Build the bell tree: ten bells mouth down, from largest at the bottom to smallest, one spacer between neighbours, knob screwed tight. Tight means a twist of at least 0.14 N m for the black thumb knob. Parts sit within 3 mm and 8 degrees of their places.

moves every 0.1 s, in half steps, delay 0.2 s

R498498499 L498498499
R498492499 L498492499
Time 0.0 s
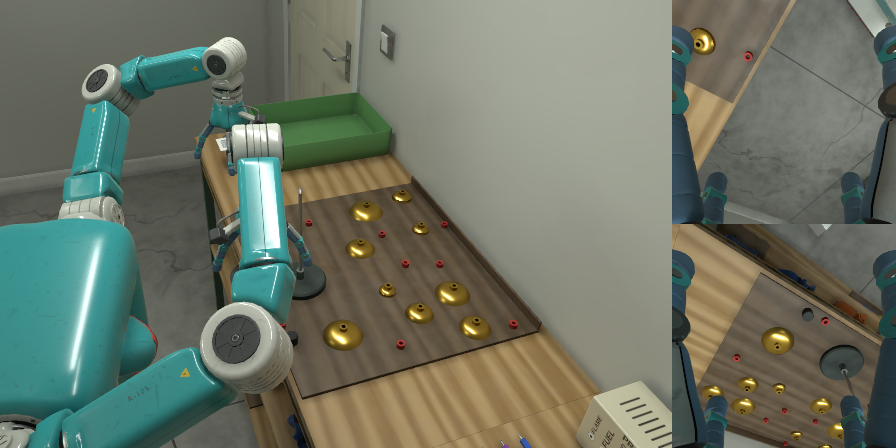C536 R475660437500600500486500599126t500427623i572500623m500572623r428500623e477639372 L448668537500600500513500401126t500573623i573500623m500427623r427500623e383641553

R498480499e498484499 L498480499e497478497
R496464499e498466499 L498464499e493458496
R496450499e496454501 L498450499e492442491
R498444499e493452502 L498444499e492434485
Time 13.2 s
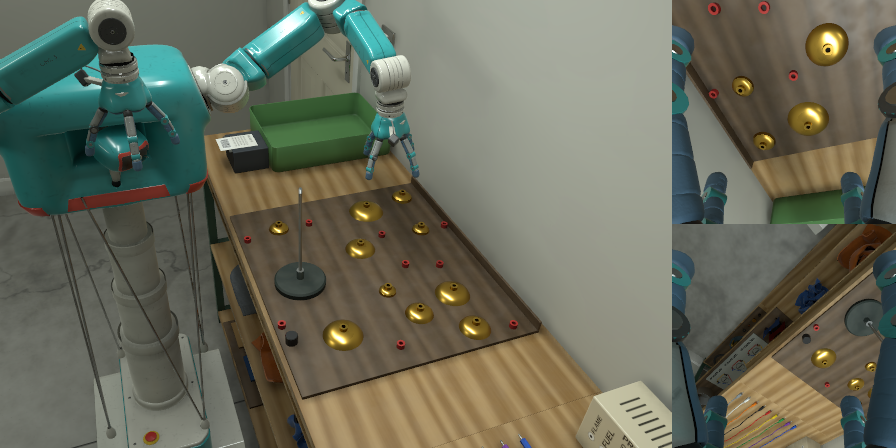C536 R414634485500600500594500534126t500427623i572500623m500572623r428500623e351613470 L537678550509600503431508428126t500573623i573500623m500427623r427500623e501610611

L518558561500484500500e493512523
L514560562500486500500e494512521
L507560562500486500500e492512523
L500558560499486502500e492512523
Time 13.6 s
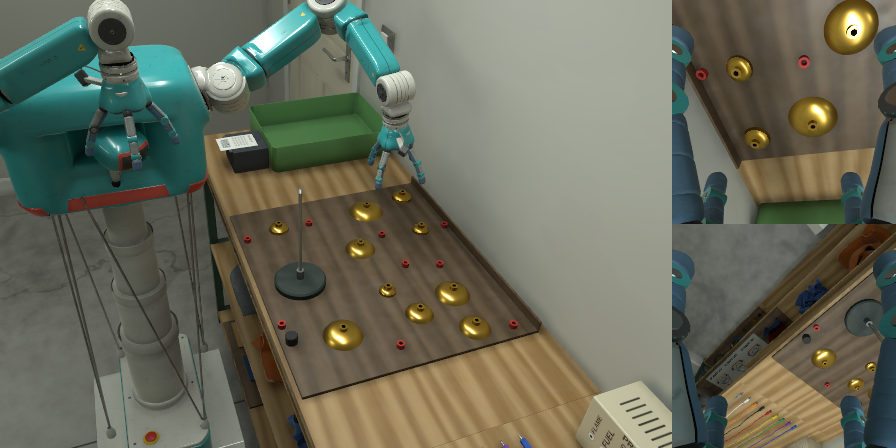C536 R414634485500600500594500534126t500427623i572500623m500572623r428500623e351613471 L542692563509600503440508421126t500573623i573500623m500427623r427500623e499612616

L494558559498488501500e492512523
L490558556498490501500e493516523
L487554554499490504500e494518521
L482552549499490504500e493516519
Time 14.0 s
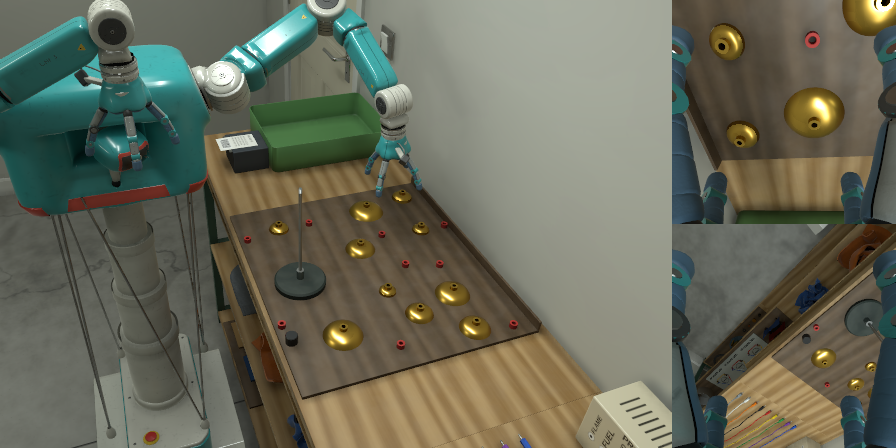C536 R414634485500600500594500534126t500427623i572500623m500572623r428500623e351613471 L542706575508600503448507415126t500573623i573500623m500427623r427500623e498615621

L479550546499492504500e493516517
L476546541499494504500e493516517
L475540537499494504500e494514515
L474536532497494503500e494512513
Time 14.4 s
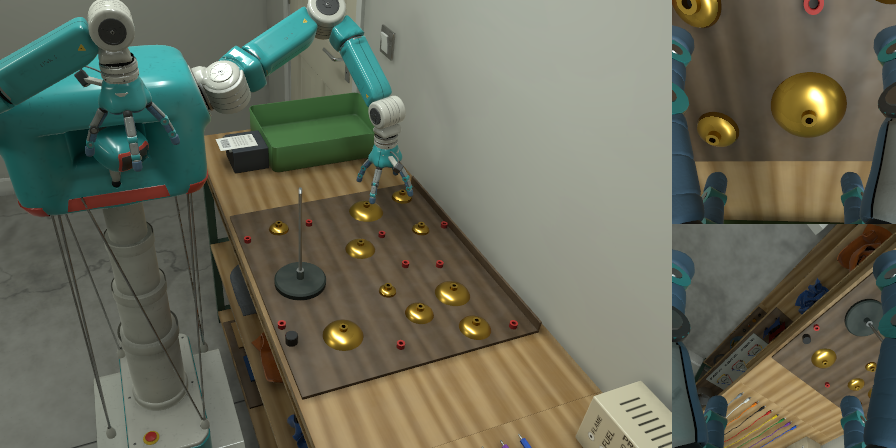C536 R414634485500600500594500534126t500427623i572500623m500572623r428500623e351613470 L538717586505600502453504412126t500573623i573500623m500427623r427500623e496618625

L476532526497494503500e494510513
L477528523499496504500e497512510
L480524519499498504500e498510508
L483518516499498504500e498508506
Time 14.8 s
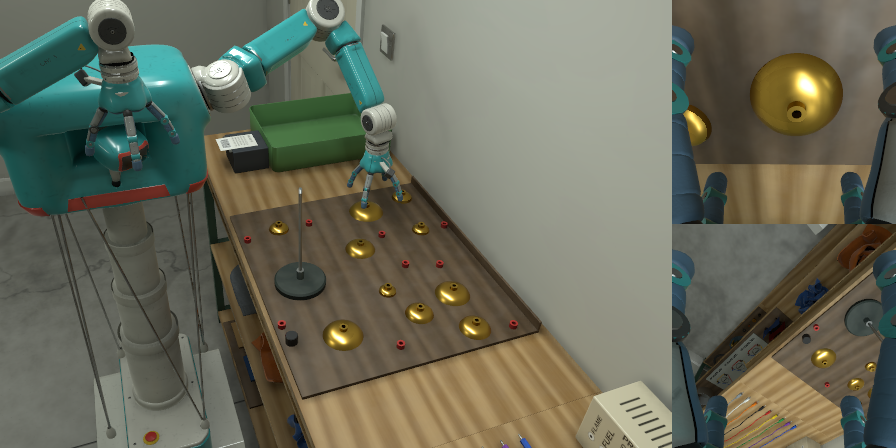C536 R414634485500600500594500534126t500427623i572500623m500572623r428500623e351613470 L533726592502600501457502410126t500573623i573500623m500427623r427500623e495621628

L488512513499498502500e496506505
L491508510
hold
hold
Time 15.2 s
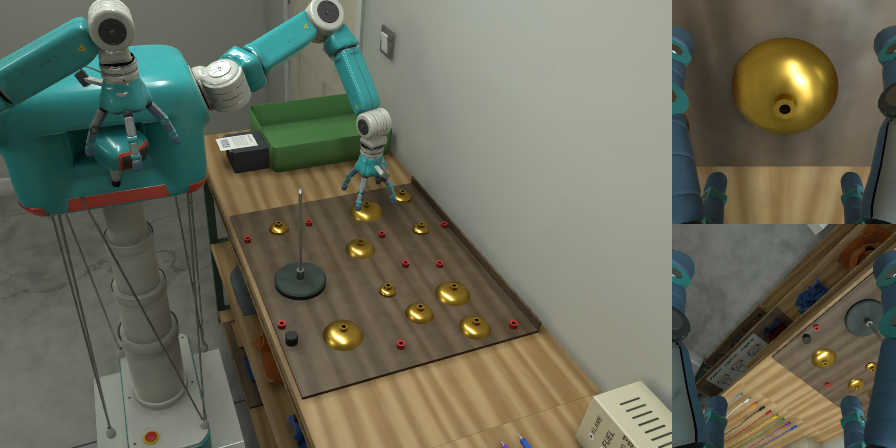C536 R414634485500600500594500534126t500427623i572500623m500572623r428500623e351613470 L529730595500600500458500409126t500573623i573500623m500427623r427500623e494623630

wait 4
L498496501
hold
hold
L500496500t500499500i499500500m500501500r501500500
L500498500499498502500t500491500i491500500m500509500r509500500
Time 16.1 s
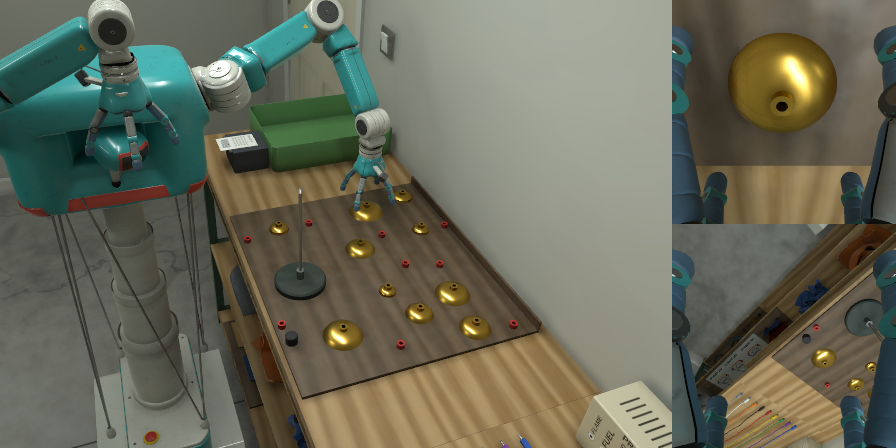C536 R414634485500600500594500534126t500427623i572500623m500572623r428500623e351613471 L529730595500600500458500409126t500573623i573500623m500427623r427500623e494623630

L499500502t500488500i488500500m500512500r512500500
L501500502t500489500i489500500m500511500r511500500e506496493
L502498501498500499500t500492500i489500500m500511500r511500500
L500498500t500494500i489500500m500511500r511500500
Lt500495500i489500500m500511500r511500500
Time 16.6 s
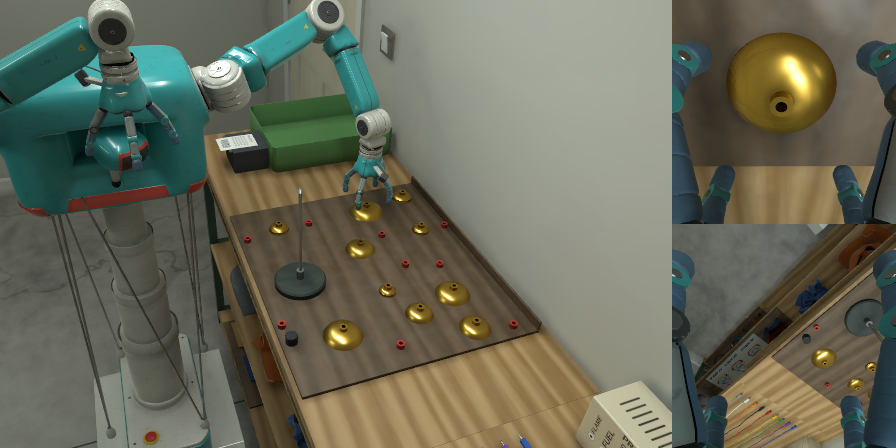C536 R414634485500600500594500534126t500427623i572500623m500572623r428500623e351613471 L529731596499600500459500409109t500561623i561500624m500439624r439500624e495623629

Lt500495500i489500500m500511500r511500500
Lt500494500i489500500m500511500r511500500
L500502500t500492500i489500500m500511500r511500500
L498520499t500491500i488500500m500512500r512500500e522498473
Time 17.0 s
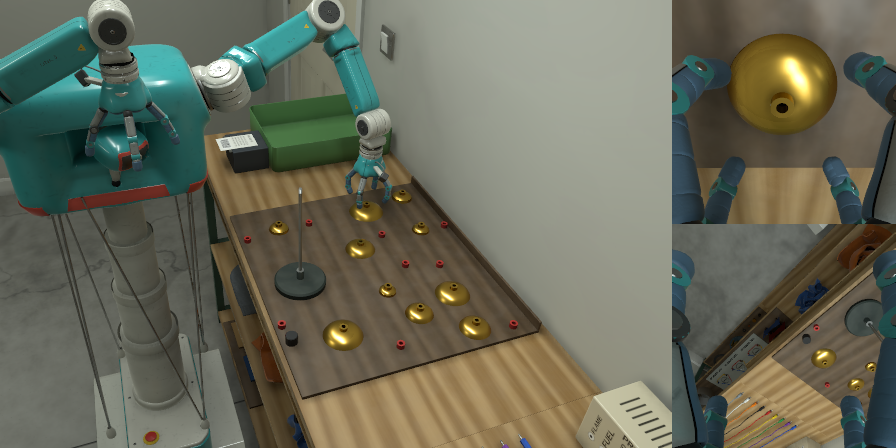C536 R414634485500600500594500534126t500427623i572500623m500572623r428500623e351613470 L529731595499600499459499409089t500554624i548500624m500452624r452500624e495623629

L498532501t500491500i488500500m500512500r512500500e532496461
L499528502t500491500i487500500m500513500r513500500e526498468
L500516500t500488499i494500499m500506499r506500499
L498506501t500487499i494500499m500506499r506500499
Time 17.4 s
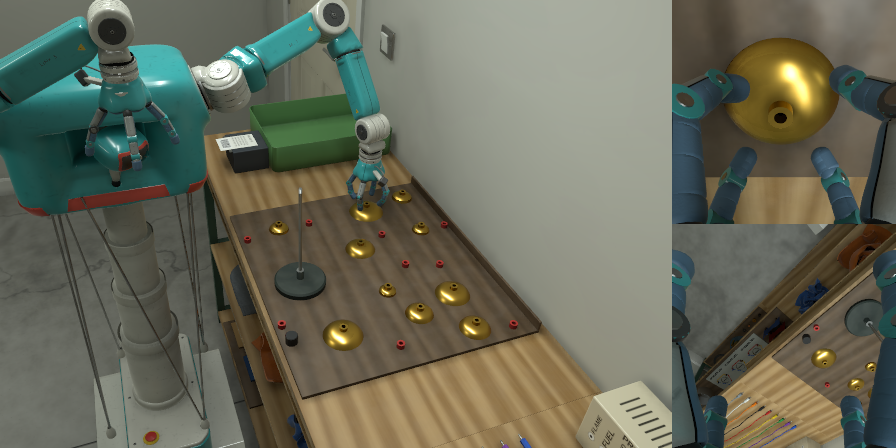C536 R414634485500600500594500534126t500427623i572500623m500572623r428500623e351613470 L529735595499600499459499409065t500543624i535500624m500465624r465500624e499622624

Lt500487500i496500500m500504500r504500500
Lt500496499i490500498m500510498r510500498
Lt500501500i499500500m500501500r501500500
Lt500495500i496500500m500504500r504500500
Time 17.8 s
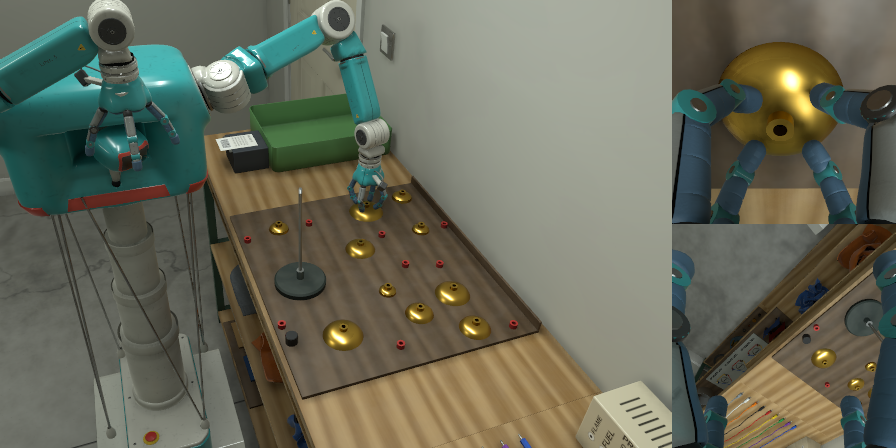C536 R414634485500600500594500534126t500427623i572500623m500572623r428500623e351613470 L529738595499600499459499409042t500529623i527500623m500473623r473500623e501623622

L500498500t500496501i497500501m500503501r503500501
Lt500496500e505496491
Lt500495500i495500500m500505500r505500500
L500498500t500495500i495500500m500505500r505500500
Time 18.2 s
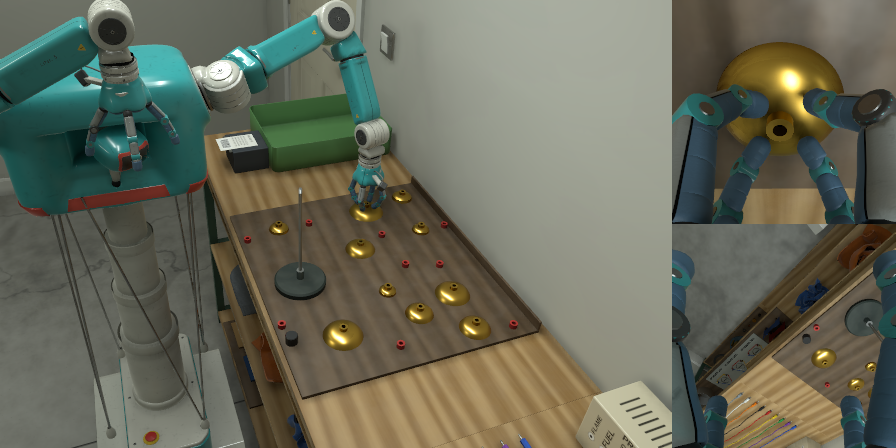C536 R414634485500600500594500534126t500427623i572500623m500572623r428500623e351613470 L529738595499600499459499409032t500524623i522500623m500478623r478500623e501623622

Lt500495500i495500500m500505500r505500500
L499500502t500495500i495500500m500505500r505500500
L500502500t500495500i494500500m500501500r506500500e508496488
Lt500495500i494500500r506500500e509496484
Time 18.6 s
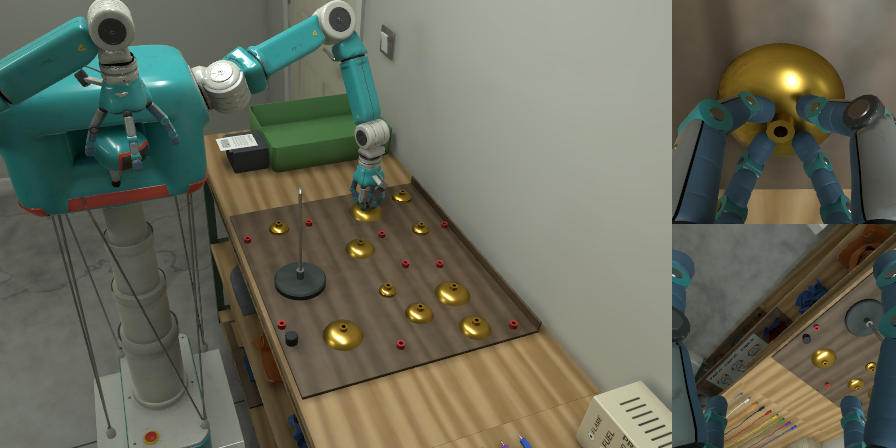C536 R414634485500600500594500534126t500427623i572500623m500572623r428500623e351613470 L529738595500600500459499409023t500519623i516500623m500483623r484500623e501622621

Lt500495500i499500500r501500500
Lt500495500i500500499r501500499
L500502500500500500500
L500494500t500494496i487500494m500511495r513500494
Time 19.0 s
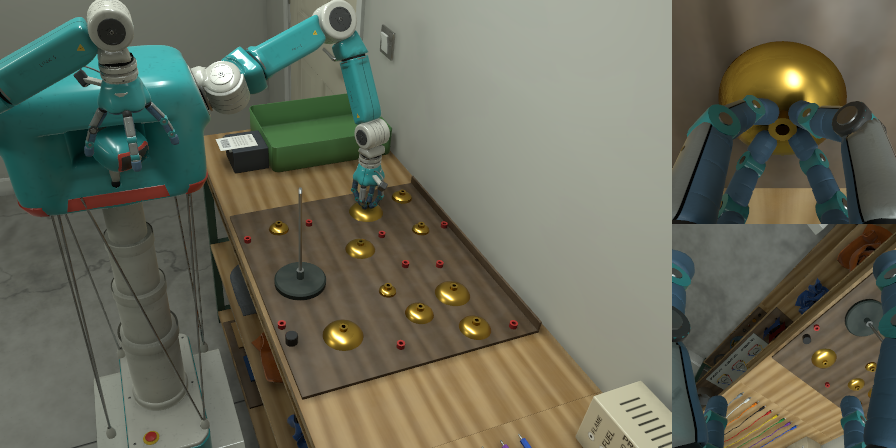C536 R414634485500600500594500534126t500427623i572500623m500572623r428500623e351613471 L529738595500600500459500409016t500513623i514500624m500484624r486500624e502621619

L500478500t500491494i482500491m500516492r517500491
L497460495i483500492r516500492
L491438487m500514493
L482426474i485500493
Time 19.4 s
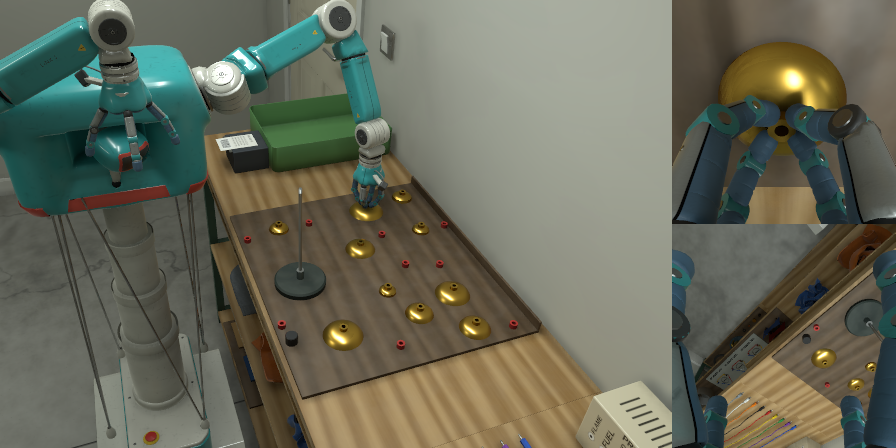C536 R414634485500600500594500534126t500427623i572500623m500572623r428500623e351613471 L529737595500600500459500409012t500511623i513500623m500485623r487500623e501620620

L471422456
L463422442i485500492
L462422437
L462424435
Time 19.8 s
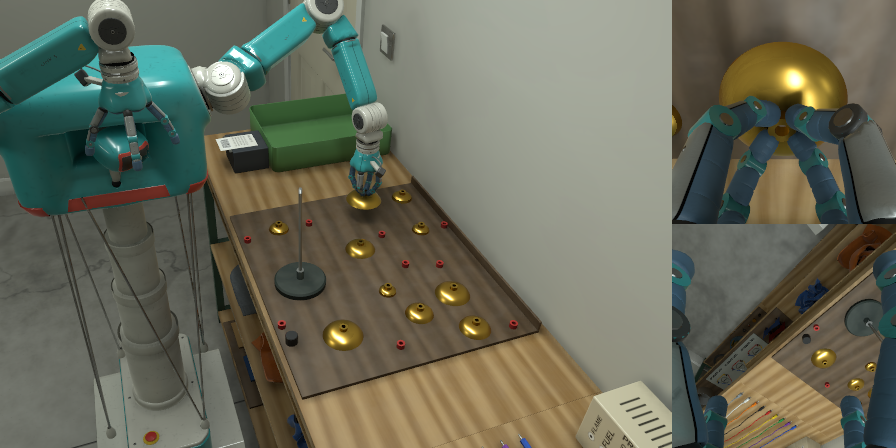C536 R414634485500600500594500534126t500427623i572500623m500572623r428500623e351613471 L525722589500600500459500409012t500511623i513500624m500485623r488500623e493615626

L461424433e491500508
L461424431
L464424429
L461426431
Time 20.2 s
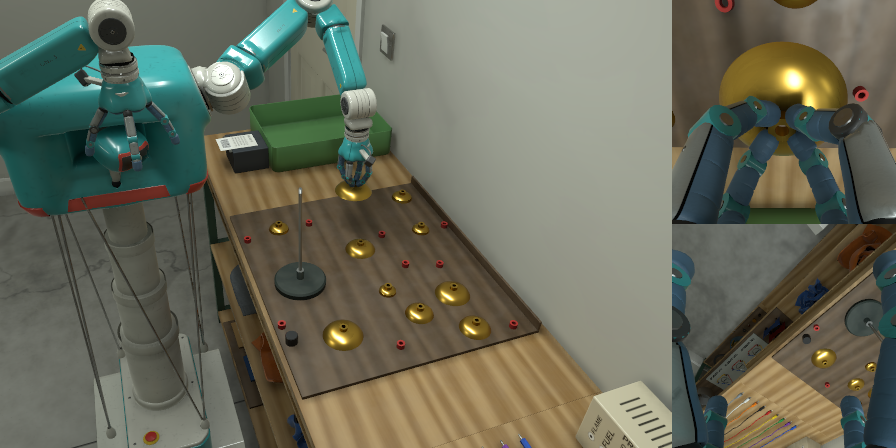C536 R414634485500600500594500534126t500427623i572500623m500572623r428500623e351613471 L517706575500600500459500409012t500511623i513500624m500485623r488500623e489612629

L461424433
L460422435
L462422435
L462424435
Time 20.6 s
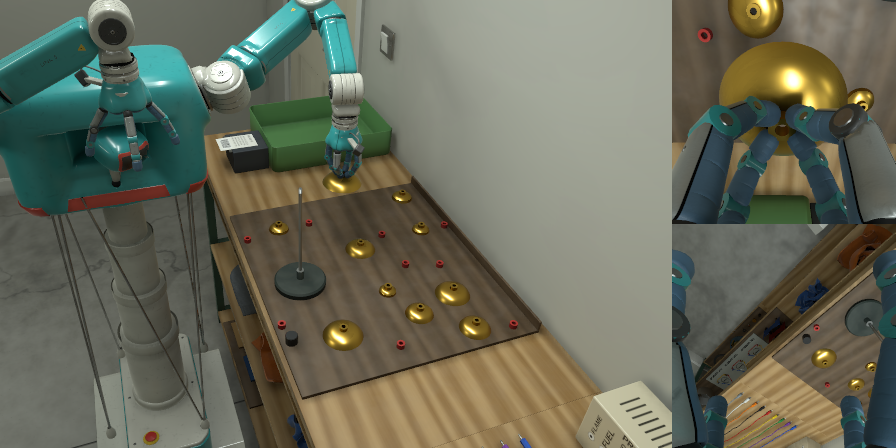C536 R414634485500600500594500534126t500427623i572500623m500572623r428500623e351613470 L509691560500600500459500409012t500511623i513500624m500486623r488500623e492613627

L461428433
L458432428
L456436427
L455448425
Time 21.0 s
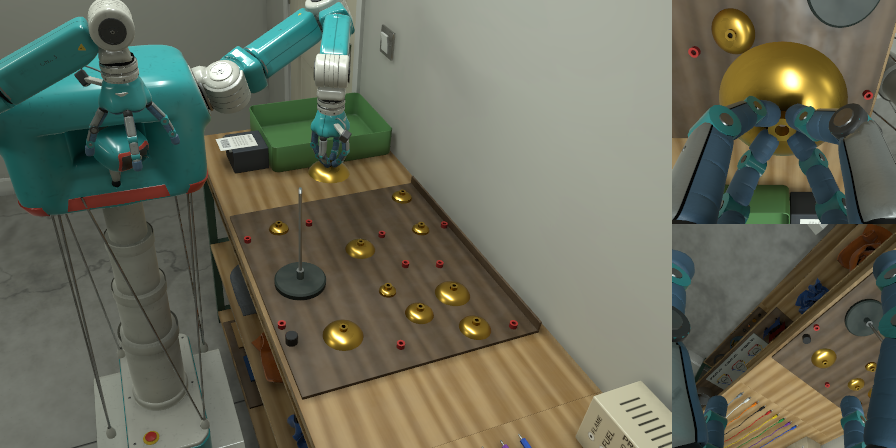C536 R414634485500600500594500534126t500427623i572500623m500572623r428500623e351613471 L500675545500600500459500409012t500511623i513500624m500486623r488500623e500615618

L453472422
L456498427
L468522445e521518425
L480536467e510508459
